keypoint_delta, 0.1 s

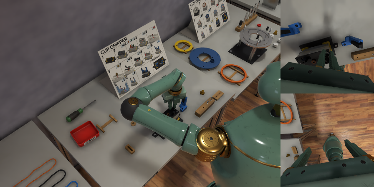R 756 952 880, 0 100 -1, 82 0 -57, 110. L 162 1086 833, 0 100 0, 96 0 28, 13. Base. Camera 1184, 0 76 65, 100 0 0

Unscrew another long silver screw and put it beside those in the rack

R500500500 L500501500500499484499499515 B500500500
